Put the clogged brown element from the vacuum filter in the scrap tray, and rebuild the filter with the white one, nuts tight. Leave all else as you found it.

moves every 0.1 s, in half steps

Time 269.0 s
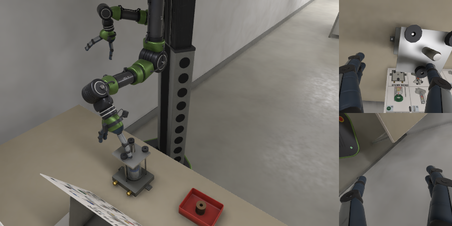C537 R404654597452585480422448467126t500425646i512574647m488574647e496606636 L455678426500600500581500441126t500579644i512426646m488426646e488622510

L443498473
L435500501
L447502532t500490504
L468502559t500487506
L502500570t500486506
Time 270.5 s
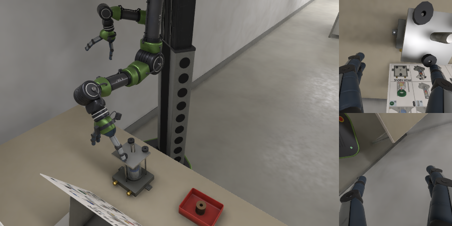C537 R404654597452585480422448467126t500425646i512574647m488574647e496606636 L448677423500600499580499440126t500584641i512426646m488426646e484622505

L470500560t500488506
L503500568t500486507
L536500561t500489504
L545498538t500497501
Lt500503498
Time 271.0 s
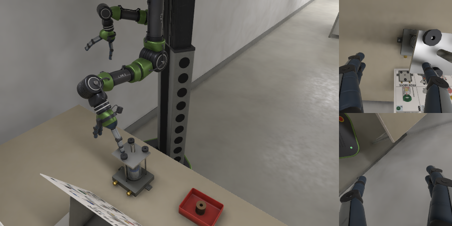C537 R404655597452585480421448467126t500425646i512574647m488574647e496606636 L449677434500600499580499440126t500570648i512426646m488426646e488622512

Lt500505498
hold
Lt500502499
L499500502
hold
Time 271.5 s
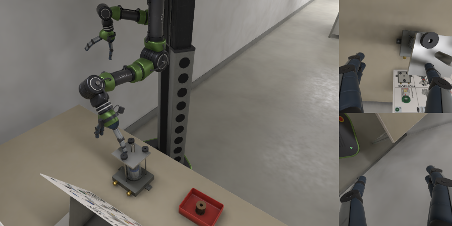C537 R404655597452585480421448467126t500425646i512574647m488574647e496606636 L450678433500600500580500440126t500575645i512426646m488426646e489622513

L503498503
L512498495
L529498479
L532500462
L522500448
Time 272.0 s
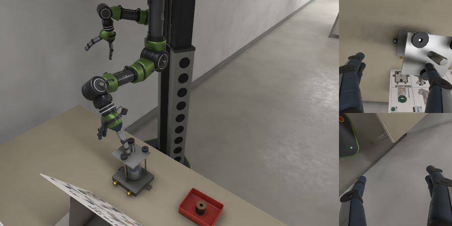C537 R404655597452585480421448467126t500425646i512574647m488574647e496606636 L454678430500600500580500440126t500575645i512426646m488426646e489622512

L495500446
L466498452t500501500
L444498471
L434500499t500495503
L441500530t500490505
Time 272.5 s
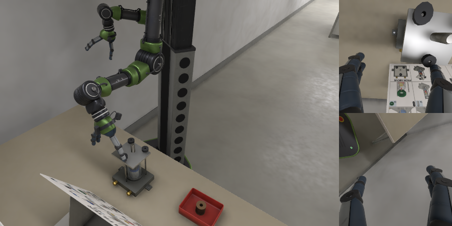C537 R404654597452585480422448467126t500425646i512574647m488574647e496606636 L448678423500600499580499440126t500585641i512426646m488426646e484622505

L459500554t500487506
L482500574t500485507
L503498582t500490504
L515498584t500499500
L519498585t500504498
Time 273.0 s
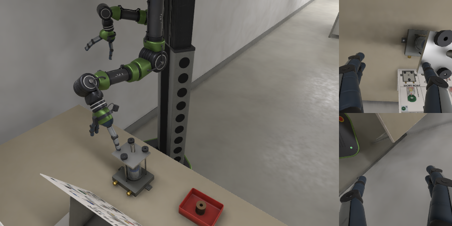C537 R404655597452585480421448467126t500425646i512574647m488574647e496606636 L445678438500600499580499440126t500570648i512426646m488426646e488622511

L519500585
L519500585
L530500576t500502499
L551500559
L568500533t500501500
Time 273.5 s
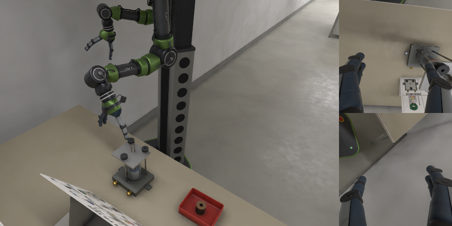C537 R404655597452585480421448467126t500425646i512574647m488574647e496606636 L451678453500600499580499440126t500575645i512426646m488426646e499622522

L571500500
L553498470
L526498447
L492500443
L464500452
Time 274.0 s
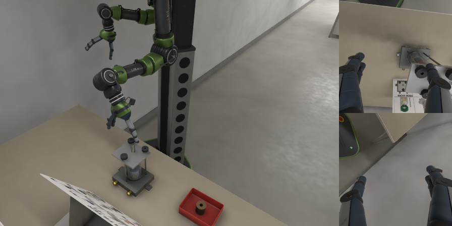C537 R404654597452585480422447467126t500425646i512574647m488574647e496606636 L459678447500600500581500441126t500579644i512426646m488426646e500621525

L443500473
L435500501t500493503
L447502532t500489504
L468502557t500486506
L503502568t500486506
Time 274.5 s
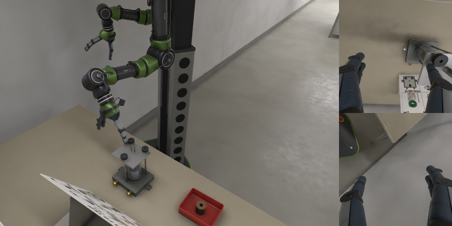C537 R403655596452585480421448467126t500425646i512574647m488574647e496606636 L448678448501600499579499439126t500576645i512426646m488426646e496622519

L536500561t500490504
L554498531t500498501
L559498499t500504499
L545500468
L524500447
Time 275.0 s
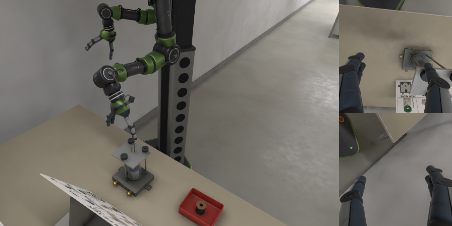C537 R404654597452585480422447467126t500425646i512574647m488574647e496606636 L458677451500600500580500440126t500574646i512426646m488426646e502621527

L494500444t500502499
L464500452
L442500470
L435500501
L447502532t500490505
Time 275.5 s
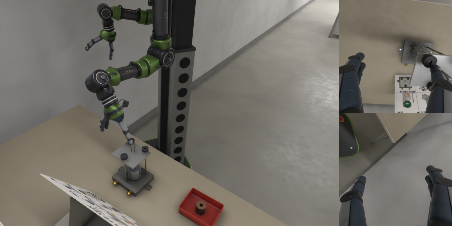C537 R404654597452585480422448467126t500425646i512574647m488574647e496606636 L452677444500600499580499440126t500585641i512426646m488426646e496622520

L470502558t500487506
L503502568t500485507
L536500561t500489504
L555498533t500497501
L559498499t500503499
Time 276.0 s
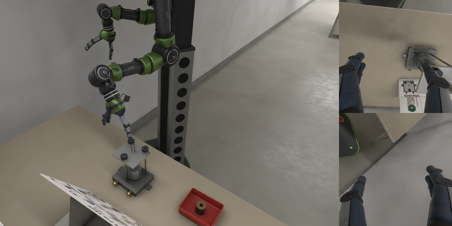C537 R404655598452585480421448467126t500425646i512574647m488574647e496606636 L454677454500600499580499439126t500570647i512426646m488426646e501621524

L545500468t500505498
L522500446t500504498
L494500444
L464500452t500502499
L444498471
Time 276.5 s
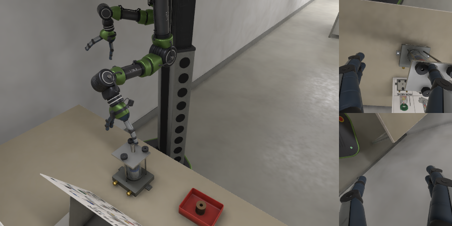C537 R404654597452585480422447467126t500425646i512574647m488574647e496606636 L457678445500600500581500441126t500582642i512426646m488426646e498621523

L435500501t500495503
L447500532t500491505
L468502557t500487507
L503502568t500484507
L536500561t500488505
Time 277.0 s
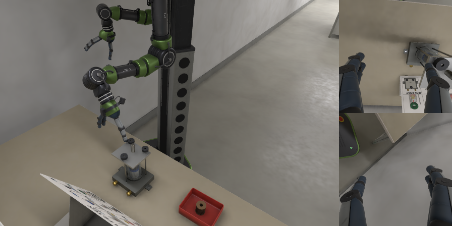C537 R403655597452585480421448467126t500425646i512574647m488574647e496606635 L449678451501600499579499439126t500573647i512426646m488426646e498622521

L555498533t500496501
L559498499t500503499
L547500468t500505498
L524500447
L494500444
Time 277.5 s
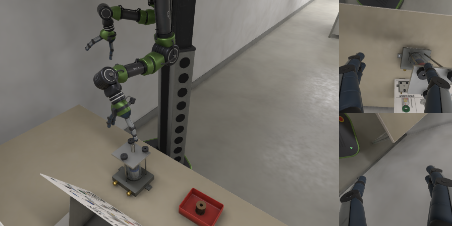C537 R404654597452585480422448467126t500425646i512574647m488574647e496606636 L459678449500600500580500440126t500574646i512426646m488426646e501621526

L464500452t500502499
L443500473
L435500501t500495502
L447502532t500491504
L468500557t500487506
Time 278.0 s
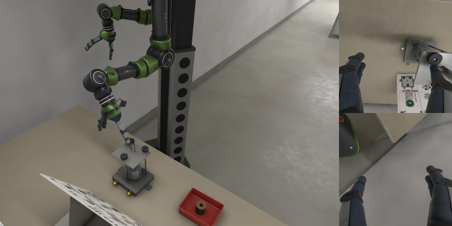C537 R404654596452585480421448467126t500425646i512574647m488574647e496606636 L449677445500600499579499439126t500582642i512426646m488426646e495622519

L503502568t500485507
L536500561t500489505
L555498533t500497501
L559498499t500503499
L547500468t500505498
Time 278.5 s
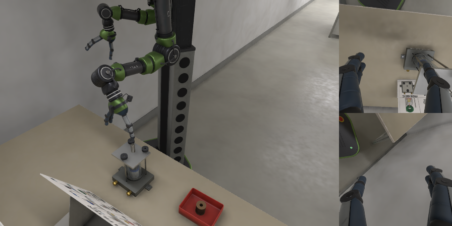C537 R404655598452585480422447467126t500425646i512574647m488574647e496606636 L457677453500600500580500440126t500572647i512426646m488426646e502621526

L524502447
L494500444
L464500452
L443498473
L435500501
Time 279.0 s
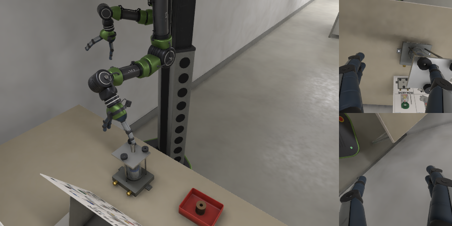C537 R404654597452585480422447467126t500425646i512574647m488574647e496606636 L455677444500600500580499441126t500583641i512426646m488426646e497622521

L447500532t500491504
L468502557t500487506
L503502568t500486506
L536502561t500489505
L544498540t500497501
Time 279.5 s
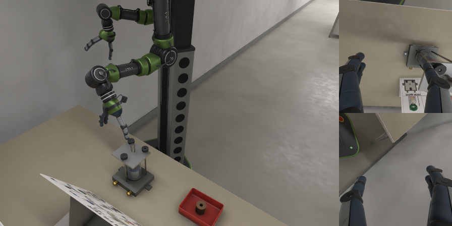C537 R403655597452585480421448467126t500425646i512574647m488574647e496606636 L451678453501600499579499439126t500570647i512426646m488426646e500621522

L534498520t500503499
Lt500505498
hold
hold
hold
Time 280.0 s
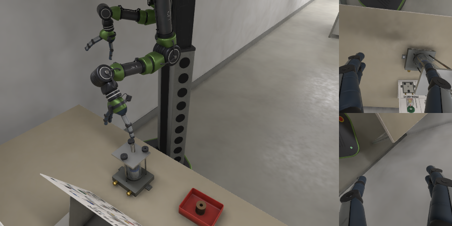C537 R404655597452585480421448467126t500425646i512574647m488574647e496606636 L454678455500600500580500440126t500575646i512426646m488426646e503621526

L519500487
L533498472
L531498453
L511498443
L481500446
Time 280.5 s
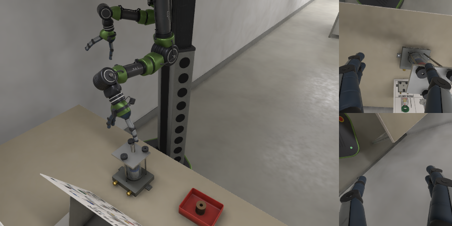C537 R404654597452585480422447467126t500425646i512574647m488574647e496606636 L459678448500600500580500441126t500576645i512426646m488426646e500621526

L454500459
L438500486
L437502517t500493503
L453500546t500489505
L478502567t500487506
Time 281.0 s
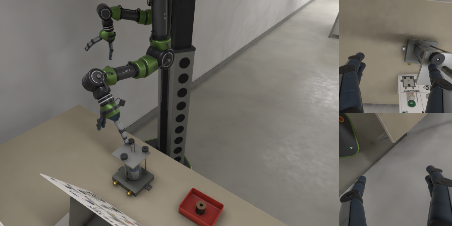C537 R404655596452585480421448467126t500425646i512574647m488574647e496606636 L448677447501600499579499439126t500579643i512426646m488426646e496622519

L520502566t500488505
L556500550t500494502
L571498515t500501499
L570498481t500504498
L564500461
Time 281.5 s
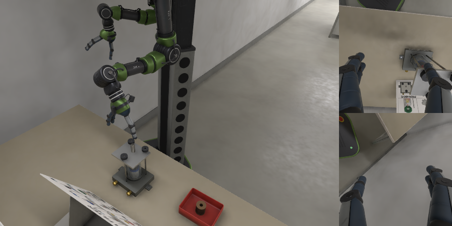C537 R404654597452585480422447467126t500425646i512574647m488574647e496606636 L459677453500600500580500440126t500573646i512426646m488426646e503620527

L560500453
L558500453
L560500453t500501500
L557498454
L551498455
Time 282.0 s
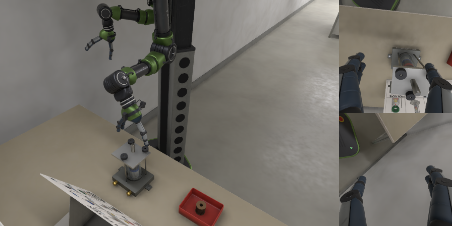C537 R404655597452585480421448467126t500425646i512574647m488574647e496606636 L471678443500600500580500440126t500575645i512426646m488426646e499620529

L530498448
L504500443
L476500449
L452500459
L438500486t500496502
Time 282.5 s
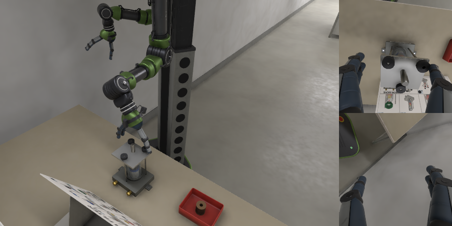C537 R404654597451585480422447467126t500425646i512574647m488574647e496606636 L471677433500600500581500441126t500583642i512426646m488426646e494622522

L439500517t500492504
L457502548t500489506
L484500566t500486506
L520500565t500489505
L548500550
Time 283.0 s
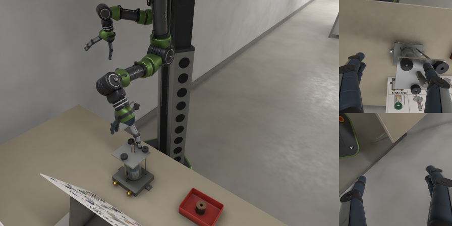C537 R403655597452585480421448467126t500425646i512574647m488574647e496606636 L465678441501600499579499439126t500571647i512426646m488426646e497621524

L558498515t500502499
L555500483t500505498
L534500456
L509500442
L478500448
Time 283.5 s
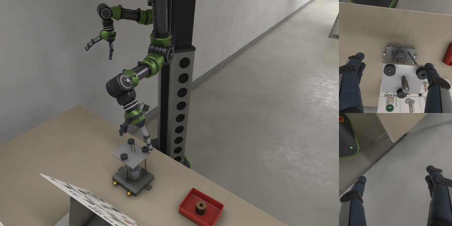C537 R404655597452585480422448467126t500425646i512574647m488574647e496606636 L474678437500600500580500441126t500577645i512426646m488426646e496621527

L454498459
L438500486
L439502517t500492503
L457502546t500488505
L484502566t500486506
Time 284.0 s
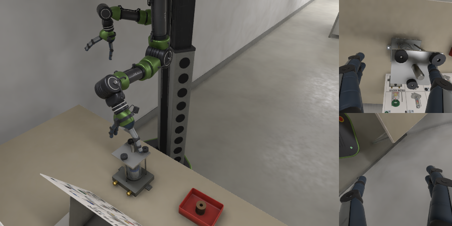C537 R404655596452585480421448467126t500425646i512574647m488574647e496606636 L464677435500600499579499439126t500578644i512426646m488426646e494622520

L520500566t500488505
L548500550
L559498513t500501500
L555500483t500505498
L534500456
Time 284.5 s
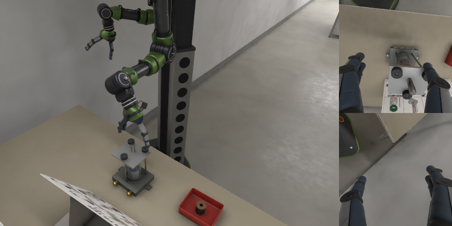C537 R404654597452585480422447467126t500425646i512574647m488574647e496606636 L473677441500600500580500440126t500573646i512426646m488426646e498621529

L509500442
L478500448
L452498459t500501500
L437500487
L439500517t500492504
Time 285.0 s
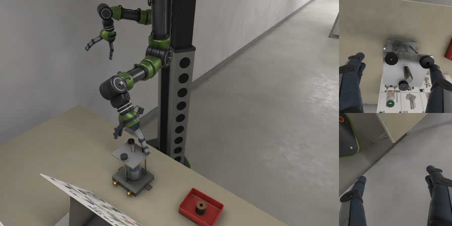C537 R404654597451585480422448467126t500425646i512574647m488574647e496606636 L468677432500600499580499440126t500584641i512426646m488426646e494622521

L457502546t500489505
L484502566t500486506
L520502565t500488505
L550500550t500492504
L559498513t500501500
